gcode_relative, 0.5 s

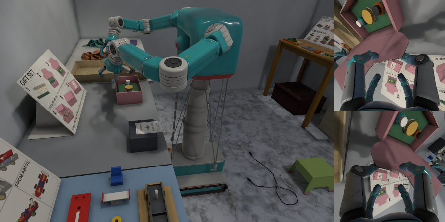R 536 -115 955, 23 61 -76, 17 74 65, 62, tips 0 -38 123, 38 0 123, 0 38 123, -38 0 124. L 517 140 950, 32 -56 -76, -33 69 -65, 62, tips 0 37 123, 38 0 123, 0 -38 123, -37 0 123. Base. Camera 407 1147 1365, -15 -83 -54, -99 16 3

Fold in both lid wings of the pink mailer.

T1 G91 G1 X-2.4 Y-1.4 Z-8.5 A-2.8 B20.4 C-14.0 S62.4
T2 G91 G1 X-2.9 Y0.9 Z-8.6 A-0.4 B21.9 C13.0 S62.7
T2 M100 (thumb) 0.0 1.0 1.0
